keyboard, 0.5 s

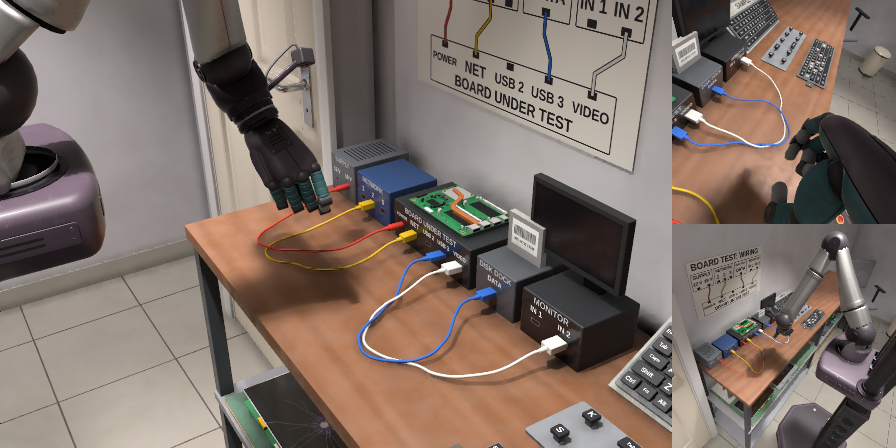R -55 478 954, 22 95 20, 47 8 -88, 15, tips 18 26 107, 17 68 108, 6 44 74, -10 40 66, -21 39 59. Base. Camera 637, -2 47 88, 100 5 0

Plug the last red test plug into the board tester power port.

> a26 r20 s26 k2 x1
